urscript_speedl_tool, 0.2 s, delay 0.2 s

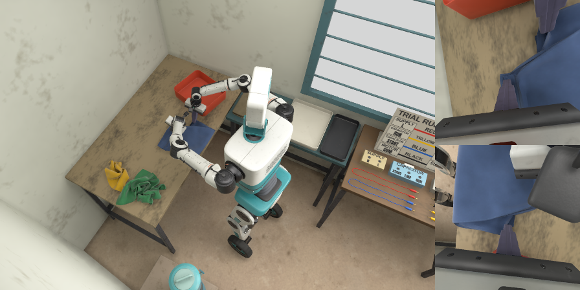R -226 1749 1255, -15 99 -5, -88 -11 47, 0. L -371 1773 1211, -31 86 40, 77 47 -42, 0. Base. Camera 2596, -4 85 52, 100 4 0

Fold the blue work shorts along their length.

speedl(in_tool([-0.008, -0.015, 0.042, 0.01, -0.03, 0.00]), a=5) # right
rq_move(255) # right
speedl(in_tool([0.000, 0.000, 0.000, 0.00, 0.00, 0.00]), a=5) # left
rq_move(255) # left
set_base([0.000, 0.000, 0.00])
